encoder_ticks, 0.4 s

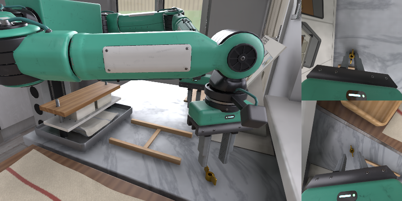R joints 85 30 -80 52 -98 93 -106, 782 -312 835, 0 0 -100, -79 -61 0, 36. L joints 96 12 -108 74 100 -75 -29, 666 16 794, 0 0 -100, -100 -3 0, 17. Torso joints 502. Base. Camera 793 -641 1089, -39 83 -39, 90 43 1
3011,2385,1138,2640,929,3101,844,36,3138,2188,818,2894,3184,1190,1723,17,502,0,0,2048

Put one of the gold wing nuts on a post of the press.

3011,2385,1138,2641,929,3101,844,36,3164,2196,841,2903,3198,1156,1723,0,502,0,0,2048
